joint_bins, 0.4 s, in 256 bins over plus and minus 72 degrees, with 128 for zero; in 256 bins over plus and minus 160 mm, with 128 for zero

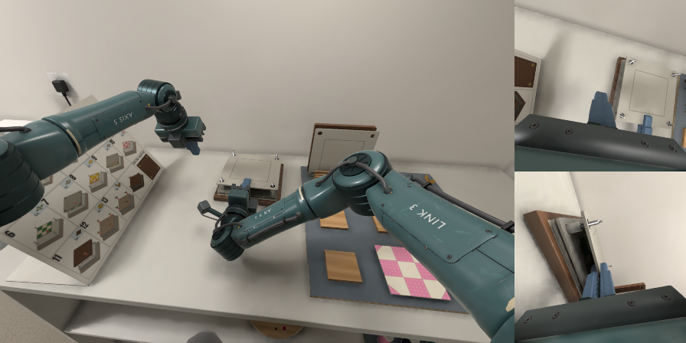R joints 79 6 -125 79 2 -96 38, 610 -88 60, 94 -35 -5, 5 -2 100, 4. L joints 90 6 -92 40 -90 64 15, 697 47 138, 37 -22 -90, -34 -94 9, 0. Torso joints 332. Base. Head -12 38. Camera 114 -17 493, 77 -16 -61, -20 -98 0

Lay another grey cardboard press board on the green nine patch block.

128 128 128 128 128 129 128 0 128 128 128 128 128 128 128 0 128 128 128 128 128 128
